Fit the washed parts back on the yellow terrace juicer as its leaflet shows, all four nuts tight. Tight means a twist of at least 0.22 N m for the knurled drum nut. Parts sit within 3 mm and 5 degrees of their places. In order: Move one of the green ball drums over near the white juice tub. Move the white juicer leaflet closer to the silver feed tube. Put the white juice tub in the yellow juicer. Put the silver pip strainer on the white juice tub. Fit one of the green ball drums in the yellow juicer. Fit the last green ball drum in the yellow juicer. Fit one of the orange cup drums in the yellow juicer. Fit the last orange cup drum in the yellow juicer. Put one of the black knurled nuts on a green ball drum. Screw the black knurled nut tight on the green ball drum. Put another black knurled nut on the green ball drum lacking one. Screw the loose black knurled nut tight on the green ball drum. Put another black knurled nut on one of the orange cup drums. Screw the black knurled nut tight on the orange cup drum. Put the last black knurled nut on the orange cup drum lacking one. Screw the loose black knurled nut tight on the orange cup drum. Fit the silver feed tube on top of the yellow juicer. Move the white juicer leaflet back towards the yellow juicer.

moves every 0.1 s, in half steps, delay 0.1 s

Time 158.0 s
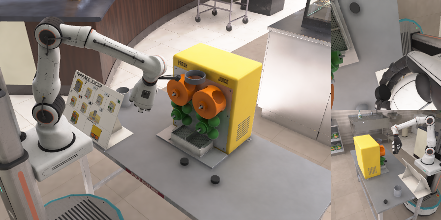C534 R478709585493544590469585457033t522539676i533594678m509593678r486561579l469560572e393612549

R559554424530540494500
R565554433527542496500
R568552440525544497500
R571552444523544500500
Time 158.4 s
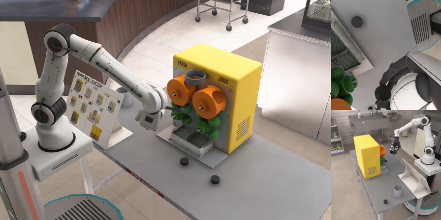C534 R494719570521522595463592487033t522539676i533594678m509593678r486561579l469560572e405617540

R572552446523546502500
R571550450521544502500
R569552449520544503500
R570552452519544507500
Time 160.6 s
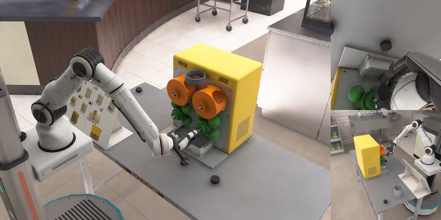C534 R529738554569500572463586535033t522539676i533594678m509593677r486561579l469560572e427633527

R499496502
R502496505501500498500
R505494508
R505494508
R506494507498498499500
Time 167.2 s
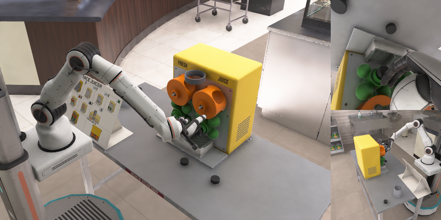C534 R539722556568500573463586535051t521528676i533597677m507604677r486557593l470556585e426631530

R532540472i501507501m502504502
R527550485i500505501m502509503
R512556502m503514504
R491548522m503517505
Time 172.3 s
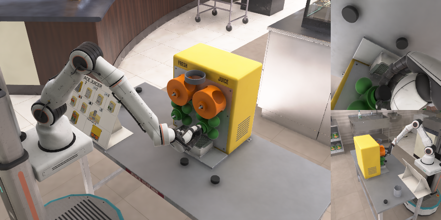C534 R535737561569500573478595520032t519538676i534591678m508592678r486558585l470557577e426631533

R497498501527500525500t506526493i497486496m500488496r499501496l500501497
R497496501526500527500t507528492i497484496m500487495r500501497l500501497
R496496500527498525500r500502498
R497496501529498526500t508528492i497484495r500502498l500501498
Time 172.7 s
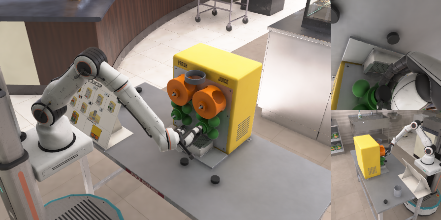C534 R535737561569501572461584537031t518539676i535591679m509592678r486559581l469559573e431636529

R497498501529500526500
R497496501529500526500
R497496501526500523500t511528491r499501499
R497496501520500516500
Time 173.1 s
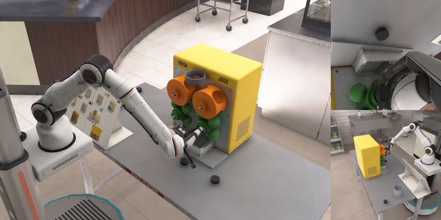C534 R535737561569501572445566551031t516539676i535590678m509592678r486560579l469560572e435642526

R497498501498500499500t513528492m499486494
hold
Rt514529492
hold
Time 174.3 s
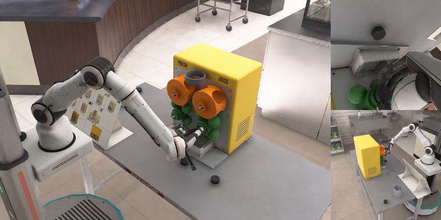C534 R535737561569501572445565552036t517536676i536592678m509594678r485561579l469560572e435642526

Rt503491500i500513499m500509500r500498506l501498505
Rt503491500i499513499m500510500r500498505l500498504
Rt503495500i498508500r500498510l501497508
Rl500500505
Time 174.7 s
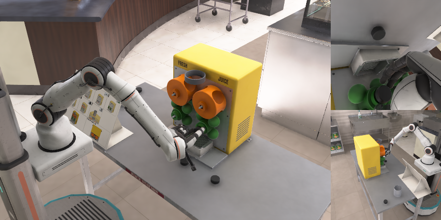C534 R535737560569501572444565552056t520527676i535605678m509604678r485559584l469558576e435642526

Rr500500505l500501504
Rr500500503l501500502
R485498483500498496500r500500503l501500502
R468500460495496490500l501499502
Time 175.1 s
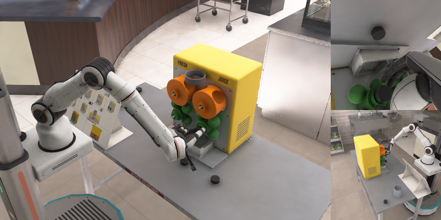C534 R535737560569501573445565552057t521527676i534606678m509606678r486558592l469557582e435642525

R463504447490488477500r500499502
R471508448482480463500
R484510457479474455500l501499501
R494508470476470452500
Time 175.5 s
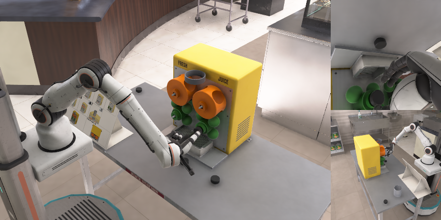C534 R528739550560495580455580539057t521527676i534606678m509606678r486557594l469556584e433642520

R500508478476470452500
R500506483477472455500
R502504484477470455500
R503500486476468456500
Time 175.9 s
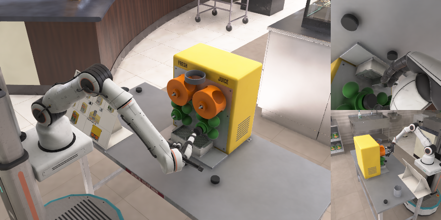C534 R527740545537492592480597516057t521527676i534606678m509606678r486557594l470556584e435645518

R503498486476468456500
R504496489478468457500
R505496491478468457500
R507496492478466457500
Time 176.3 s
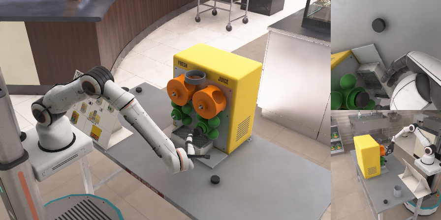C534 R526741543511500599512599498057t521527676i534606678m509606678r486557594l470556584e436647518

R510496491478466457500
R512496492477466459500
R514498492477466459500
R514498492480464458500
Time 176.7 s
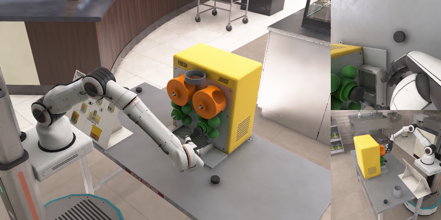C534 R528741540487518598544589490057t521527676i534606678m509606678r486557594l470556584e438649519

R516500491480464458500
R519500490480464458500
R519502490479464460500
R518506492481464461500
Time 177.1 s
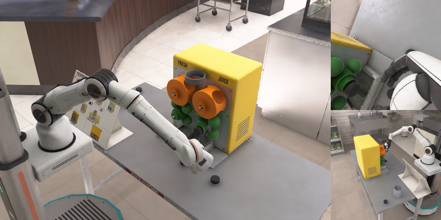C534 R531743538469539587572569495057t521527676i534606678m509606678r486557594l470556584e440651519

R523506492480462458500
R523508490482464459500
R521510489481464461500
R521512489481462461500
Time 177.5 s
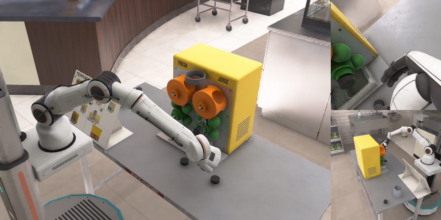C534 R535746534462562569589544510057t521527676i534606678m509606678r486557594l470556584e442654520

R524512488479462460500
R525514486479462460500
R522512487478462462500
R523510485478462464500
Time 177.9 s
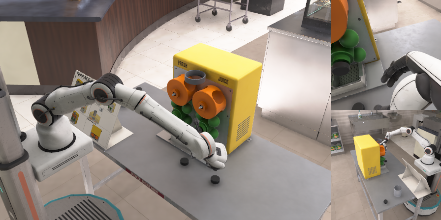C534 R541750530466582547592520533057t521527676i534606678m509606678r486557594l470556584e444657521

R523510485478460464500
R520508486477460465500
R520506486475460465500
R523504485475458465500
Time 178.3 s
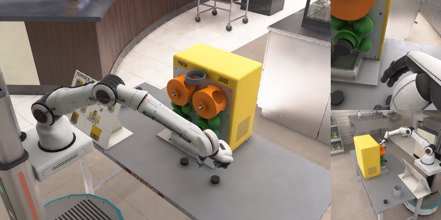C534 R547754526480595522581504558057t521527676i534606678m509606678r486557594l470556584e445658523

R520512486477462470500
R517522489480470475500
R512530492485478483500
R506536496491488490500
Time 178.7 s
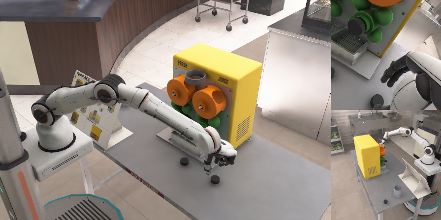C534 R553758522497600503564500577057t521527676i534606678m509606678r486557594l470556584e446659524

R501528498
R497510501
R497498501500500500500
hold
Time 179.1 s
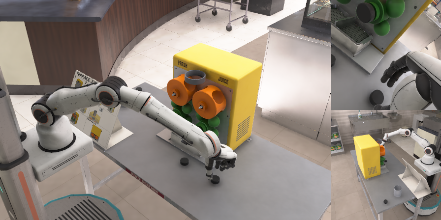C534 R554762521500600500561500579057t521527676i534606678m509606678r486557594l470556584e447661524

hold
R504516501
R507540503
R507554505
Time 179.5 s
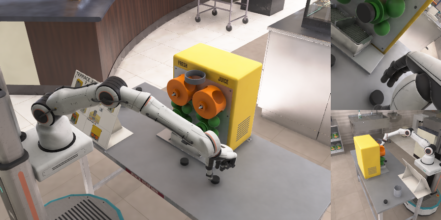C534 R554765521500600500561500579057t521527676i534606678m509606678r486557594l470556584e448664523

R503546503
R497526501
R498508499
hold
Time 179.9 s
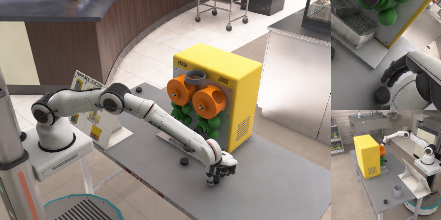C534 R555774522499600500561500579057t521527676i534606678m509606678r486557594l470556584e450668523

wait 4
R498498499
hold
hold
Ri500499500m500499500
Rt500504500i500495500m500495500
Ri500495500
Rt500504500i500495500m500495500
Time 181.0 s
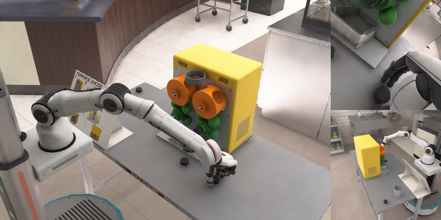C534 R555774522500600500561500579052t521529676i534602678m509603678r486557594l470556584e450668523

Rt500503500i500495500m500495500
Rt500503500i500495500m500495500
Rt500503500i500495500m500495500
Rt500503500i500495500m500495500
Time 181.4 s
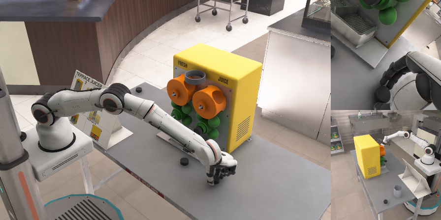C534 R555774522500600500561500579042t521533676i534596678m509596678r486557594l470556584e450668523

Rt500504500i500494500m500495500
Rt500504500i500494500m500495500
Rt500499500i500499500m500495500
Rt500504499i500497499m500498499r500500499
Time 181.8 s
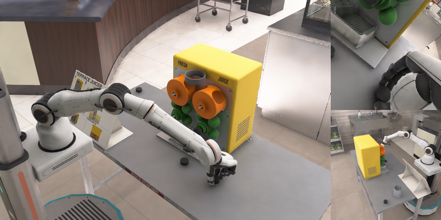C534 R555774522500600500561500579035t521534677i534591679m509591678r486557594l470556584e450668523

Rt501511498i499495498m499497498r500500496l500501497
Rt501514497i499494498m499497498l501500496
Rt501511498i499496499r500500496l501501496
R497496501t501511498i499494498m500495498r500500496l501501496
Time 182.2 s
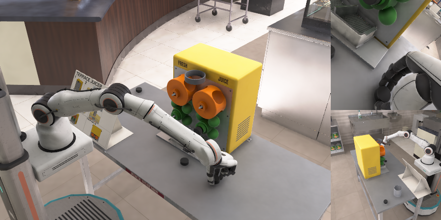C534 R555774522500600500561500579033t521536676i534591678m509590678r486557591l470556581e450668523

R496476500500502500500t501511498r500500496
R494448500502504501500t501512498i499493498r500501496l500501497
R482428502509516510500t501513497r500501496l500501497
R468428505517532522500t501515497i499492498m500494498r500501496l500501497
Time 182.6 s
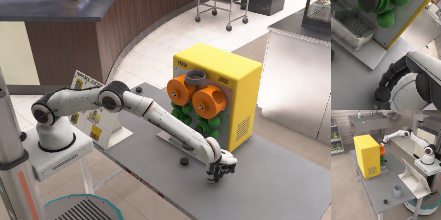C534 R554767522499600502564500577033t521536676i534591678m509590678r486557586l470558577e447662523

R458448508522540528500r500501496l500501497
R453468510525546531500l500501497
R453484512526546532500t502515497m500493498r500502498
R454486514528546532500
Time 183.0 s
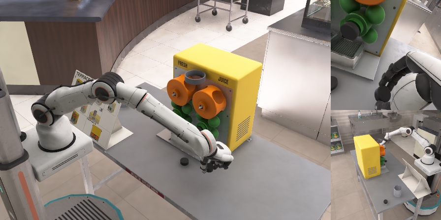C534 R545757525482596521584504554033t521536676i534591678m509590678r486558581l469559573e442653522

R457484518526544533500r499502499
R456484520526544533500
R455484523528544534500
R454484525528542534500
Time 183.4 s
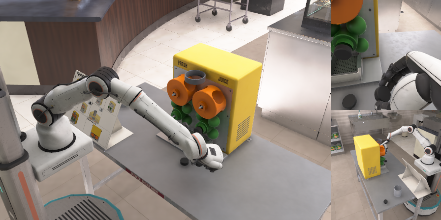C534 R535754530472583548595518525033t521537676i534591678m509590678r486560580l469559572e438647522

R452482529528542534500
R454482530527540536500
R451484533528538539500
R453486533528536539500
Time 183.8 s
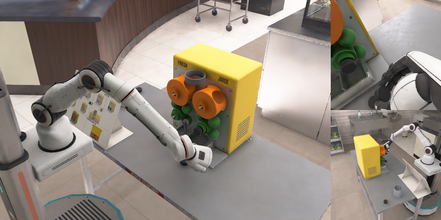C534 R525749537472562573591541501033t521537676i534591678m509590678r486560580l469559572e433641522

R453488533528538539500
R453490533527538541500
R454494531527536542500
R456498530527534542500
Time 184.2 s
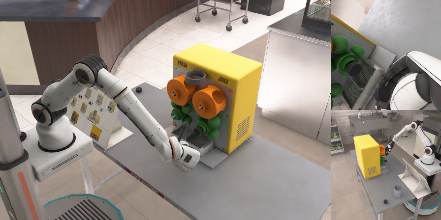C534 R516746545482537591573567487033t521537676i534591678m509590678r486560580l469559572e428636523

R459500529526532544500
R461502528525532546500
R464502527523532545500
R467502526521532545500
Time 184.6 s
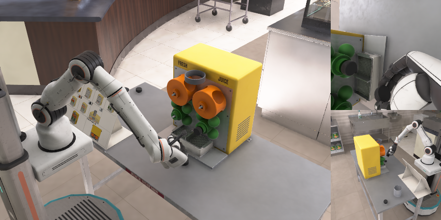C534 R508745552499515599543589487033t521537676i534591678m509590678r486560580l469559572e425633524

R470502527521530547500
R473500530523530547500
R475498531523530545500
R474496533525528546500
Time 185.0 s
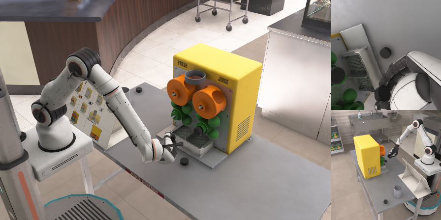C534 R503745558521502598507600497033t521537676i534591678m509590678r486560580l469559572e423631526

R474492535527528547500
R475490537527528547500
R477488538525528546500
R479486539525526546500
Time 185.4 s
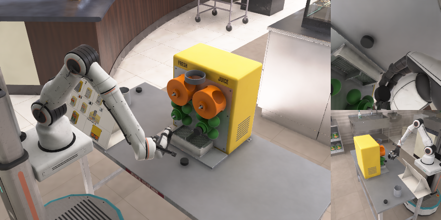C534 R499743565544495590473595519033t521537676i534591678m509590678r486560580l469559572e421628528

R478482541527524547500
R477482543529524548500
R485484546527522542500
R494486549524518537500
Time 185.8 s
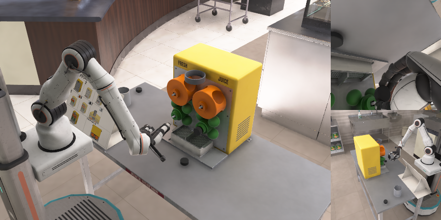C534 R496740573563497578449574544033t521537676i534591678m509590678r486560580l469559572e419626532

R507490548518512526500
R517494539510506512500
R514496525505500504500
R505498508
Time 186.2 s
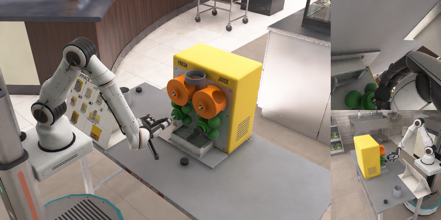C534 R498738582570500572442559556033t521537676i534591678m509590678r486560580l469559572e421626535

hold
hold
hold
hold
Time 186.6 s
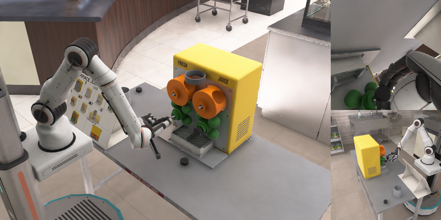C534 R499738583569500573441559556033t521537676i534591678m509590678r486560580l469559572e421626535

hold
R499500502
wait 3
R500498500
R503498503
R504496506
R506496507
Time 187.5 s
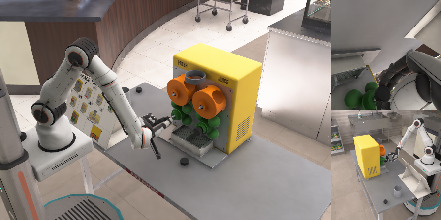C534 R499738583569500573441559556033t521537676i534591678m509590678r486560580l469559572e421626536

R506496507
R504498506
R504496506499500497500
R505496508
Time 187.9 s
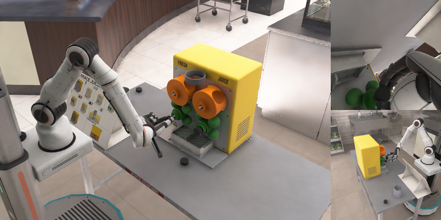C534 R501738584569500572441559556033t521537676i534591678m509590678r486560580l469559572e422626536

R507498509
R507500509
R508498507
R506498507
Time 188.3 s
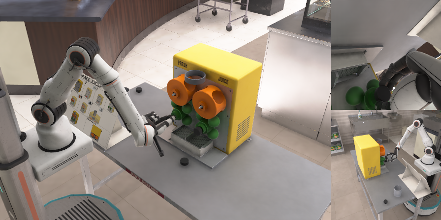C534 R502738586569499573442560555033t521537676i534591678m509590678r486560580l469559572e422627537

R498498499
hold
hold
hold
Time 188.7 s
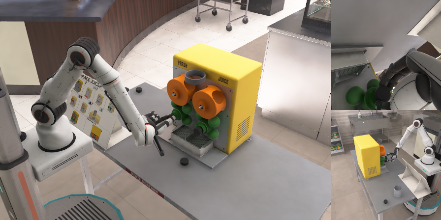C534 R502737586569499573442560556033t521537676i534591678m509590678r486560580l469559572e422627537

hold
hold
R500498500532500534500
R500498500558500561500
R501500496545500545500
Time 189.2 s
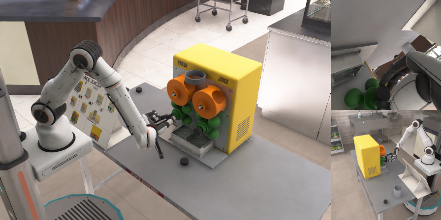C534 R502737586569501572431532565033t521537676i534591678m509591678r486560580l469559572e429633534

R500500500517500513500
R500500500504500501500t503514497i498491498m500492497r500501499
hold
hold
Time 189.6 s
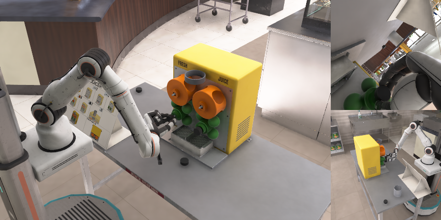C534 R502737586569500573429522567033t522537676i534591678m509591678r486561580l469559572e432636533

hold
hold
R503500499
R504502501
R503502503
